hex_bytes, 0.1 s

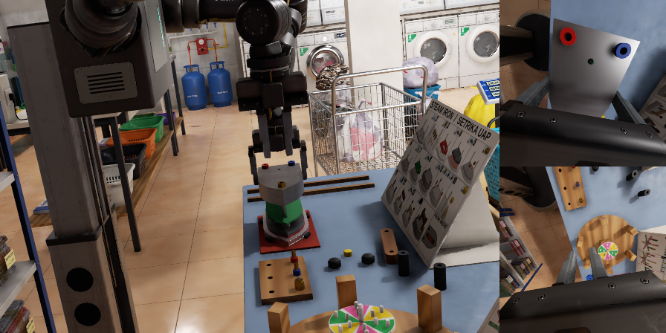R 16 252 945, -1 100 -1, 100 1 1, 25. L 21 441 1382, 0 100 0, 100 0 -1, 108. Base. Camera 582, -3 28 96, 99 12 0

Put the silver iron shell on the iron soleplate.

800800800800800800C627FB7F68198008008001ED800800800
